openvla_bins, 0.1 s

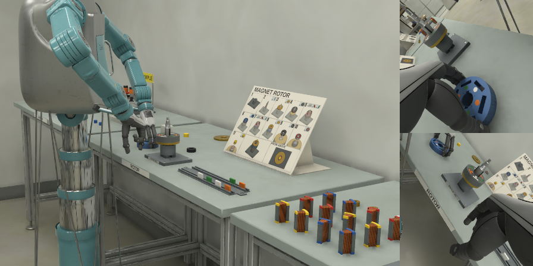R -228 52 2021, -1 98 20, 62 -15 77, 29, tips 15 16 124, 15 77 125, 6 44 74. L -221 42 2462, -1 98 20, -43 -19 88, 90, tips 15 7 124, 21 -98 125, 4 -98 125. Base. Camera 551, 1 -98 -20

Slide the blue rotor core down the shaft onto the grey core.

128 128 128 128 128 128 78 128 128 128 128 128 128 128 128 128 128 128 128 128 128 128 186 129 122 127 128 133 127 128 131 128 128 128 128
